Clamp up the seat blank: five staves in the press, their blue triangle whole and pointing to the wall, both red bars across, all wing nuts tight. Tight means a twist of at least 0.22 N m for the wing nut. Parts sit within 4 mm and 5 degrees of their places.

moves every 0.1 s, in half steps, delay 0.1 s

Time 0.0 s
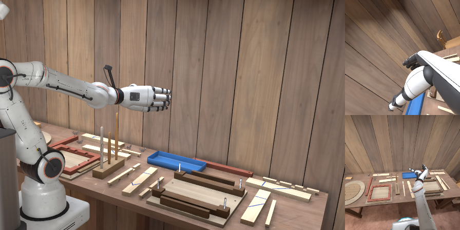C515 R479585644523520595597496478137t521485675i530648677m506649678r482650673l460647646e373549511

hold
Ri499500500m500498500
Ri497500500m500473498r500485502l500497502
Ri494500500m501437479r501441491l502469509
Ri493500499m502422446r502416458l509424494
Rm503443439r503428424l511413455
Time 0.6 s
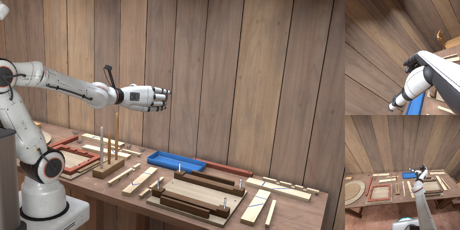C515 R479585644523520595597496478119t521485675i525648677m506601667r483609671l461628653e373549511

Rm502476456r501466433l506444432
Rr501494464l502484451
Rm500498491l501501481
Ri499501500m500500493r501501497l501501494
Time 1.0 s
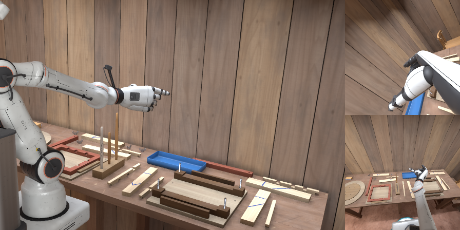C515 R479585644523520595597496478097t521484675i522643678m509562612r485557596l469554590e373549510

R500496500t500506501i499496500l501501495
R500494500t500511501i500490500
R500494500t500513501i500488500
Rt500513500i500489500l500500499
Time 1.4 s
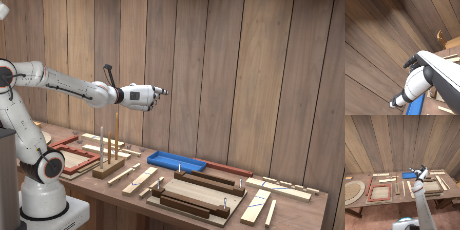C515 R479584644523520595597496478082t522495677i522633678m509562605r486557593l470555585e373549510

Rt500512500i500488500
Rt500513500i500488500
Rt500513500i500489500
Rt500512500i500488500 B500502500
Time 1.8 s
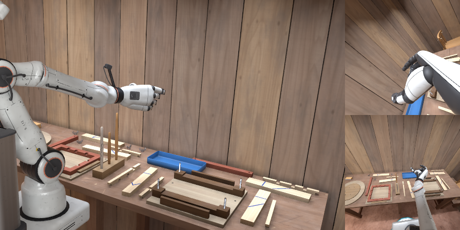C515 R479584644523520595597496478062t522508677i521620678m509562605r486557593l469555585e373549510

Rt500511500i500488500 B500509500
R500498500t500510500i500495500 B500519500
Rt500502500 B501530500
Rt500507500i501490499m500500499r500500499l501500499 B501540501
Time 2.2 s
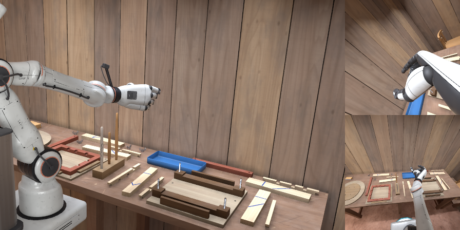C515 R474584647522520595597496478042t522522677i521609678m509562605r486557593l469555585e369549512

Rt500499500i500498500m501500500r500500501l501500500 B501547501
Rt500501500i500499500m500500501r500500501 B501554500
Rt500502500i499503500m500500501r500500501 B501559500
B501563501
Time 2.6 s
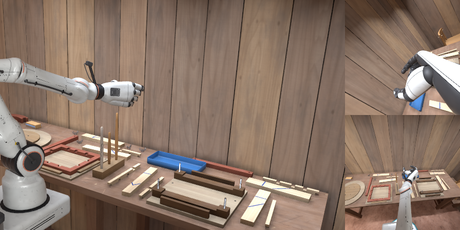C515 R451584658523520595597496478040t522523677i522607678m509562606r486557594l470555585e345549524

B501567501
B501566501
B501564501
B501560501
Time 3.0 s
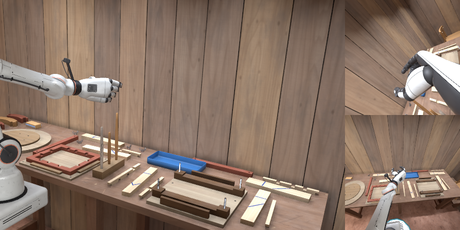C515 R424584671522520595597496478037t522526677i521607678m509562606r486557594l470555585e319549537

B501556500
B501550500
B501543501
R503500499 B501534501
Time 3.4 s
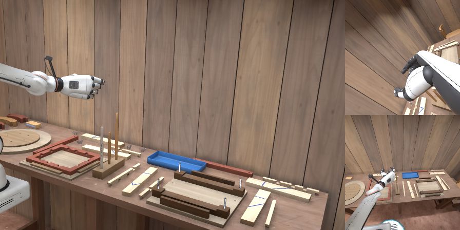C515 R406584680522520595597496478037t522526677i521607678m509562606r486557594l470555585e303549544

B501524500
B501512500
hold
hold
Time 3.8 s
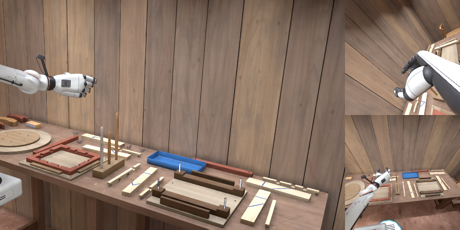C515 R398584684522520595597496478037t522526677i521607678m509562606r486557594l470555585e293549550

hold
hold
hold
hold
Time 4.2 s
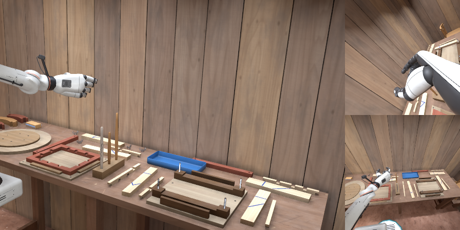C515 R398584684522520596598496478037t522526677i521607678m509562606r486557594l470555585e293549549

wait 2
R501498504498498499500
R499498510
R499498516496496499500
R497498524494494498500
R497498529494492498500
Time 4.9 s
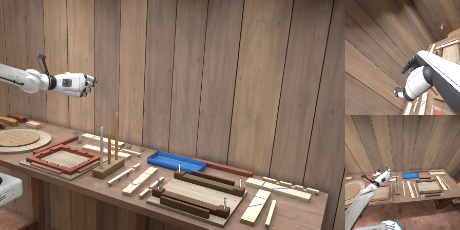C515 R398584686521521596598495480037t522526677i521607678m509562606r486557594l470555585e294549551

R496498534493490496500
R496496539491490495500
R495498544490488497500
R493500548489486495500
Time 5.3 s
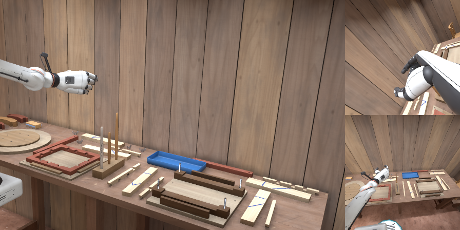C515 R396584695514527595599491488037t522526677i521607678m509562606r486557594l470555585e299546556

R492502552487486494500
R491504556485486493500
R492506560485484493500
R491510564483482493500
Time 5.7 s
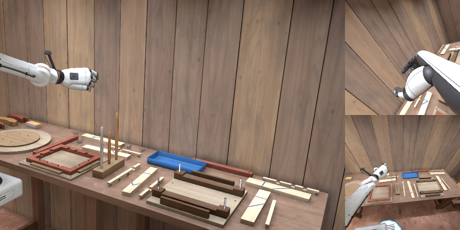C515 R395585706506535593599486499037t522526677i521607678m509562606r486557594l470555585e303544562

R489514563483482493500
R489518563484482491500
R487522567482482490500
R487524567480482490500
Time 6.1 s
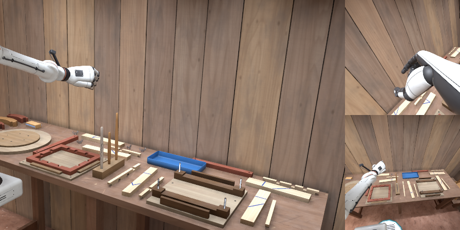C515 R392589720496547588597481514037t522526677i521607678m509562606r486557594l470555585e310542572

R487530567478480489500
R487536567476480488500
R488540565478480489500
R490544566476482488500
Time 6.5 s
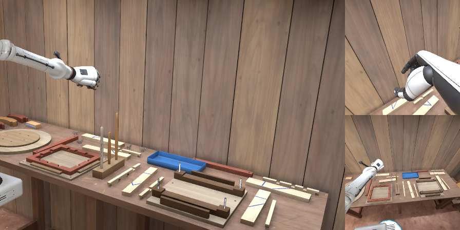C515 R389597734488562578592477532037t522526677i521607678m509562606r486557594l470555585e318542585

R492548560477482487500
R492552558477482487500
R493556555477482487500
R496560553476482484500
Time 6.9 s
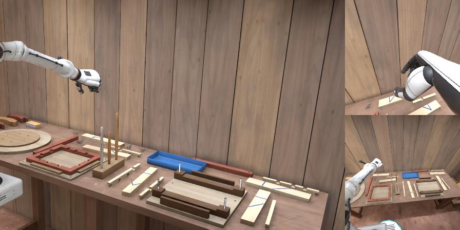C515 R387609748485577562584476549037t522526677i521607678m509562606r486557594l470555585e325544599

R497562549476484484500
R499564544476486484500
R502566540476486484500
R503564539478486485500
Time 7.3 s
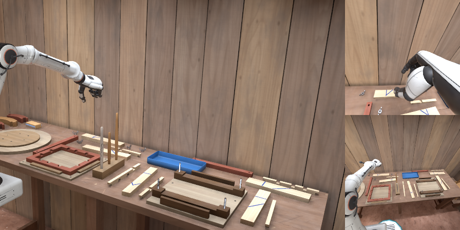C515 R386624759488589544573479564037t522526677i521607678m509562606r486557594l470555585e331550615

R506566535478486483500
R507566531478488483500
R506564527478488483500
R509564526479490481500
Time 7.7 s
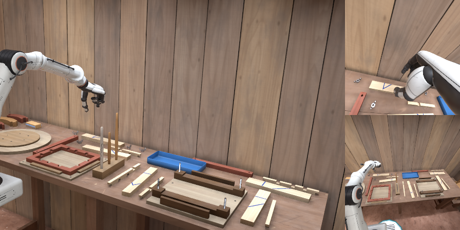C515 R387639766495597526564483575037t522526677i521607678m509562606r486557594l470555585e335559628

R510562522481490481500
R509560519482490484500
R512556516482492484500
R510552514482494484500
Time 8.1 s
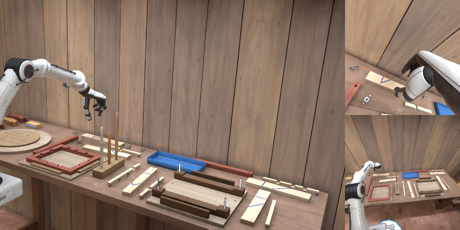C515 R390654771507599509555489583037t522526677i521607678m509562606r486557594l470555585e337569640

R508548513484494485500
R509546511486494485500
R510542507486494485500
R508538507488496486500
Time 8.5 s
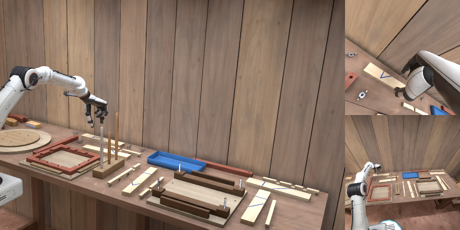C515 R393665773518598496550494586037t522526677i521607678m509562606r486557594l470555585e337579648

R506534506490496486500
R507530504491496489500
R508526502491496489500
R506522500493498489500
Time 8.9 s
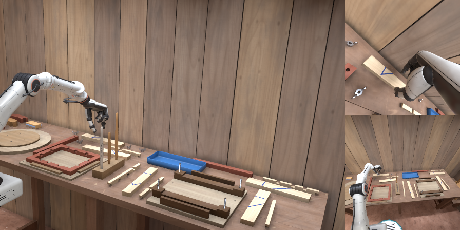C515 R395674775528595487547498588037t522526677i521607678m509562606r486557594l470555585e337588655

R504520501494498492500
R504514501494498494500
R503512499495498494500
R503508499497498495500
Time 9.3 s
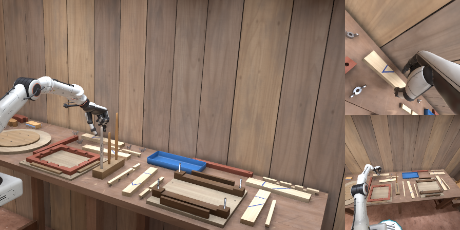C515 R397678775533593483545500589037t522526677i521607678m509562606r486557594l470555585e337592657

R501504498
R501502498
hold
hold
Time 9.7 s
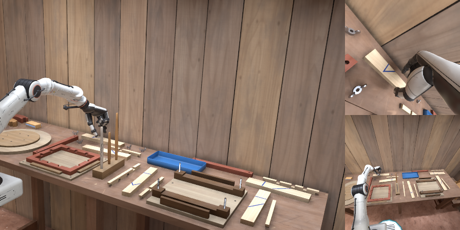C515 R397680775536592482544500590037t522526677i521607678m509562606r486557594l470555585e336594657

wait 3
R501494496
hold
R499496496
hold
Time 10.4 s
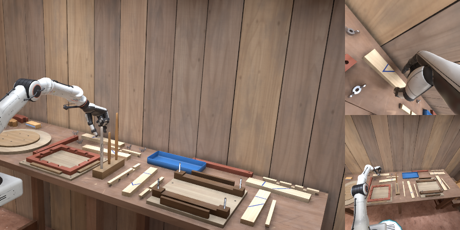C515 R397679775536592482544500590037t522526677i521607678m509562606r486557594l470555585e337593657

hold
R511504505500502500500
R521510513498504499500
R518508510498504499500
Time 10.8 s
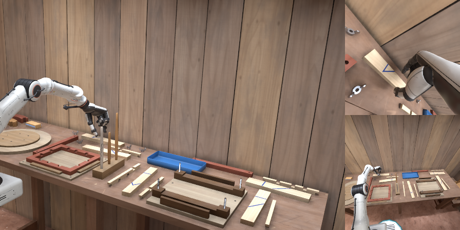C515 R398679776536592482545500589037t522526677i521607678m509562606r486557594l470555585e337595658

hold
hold
hold
hold
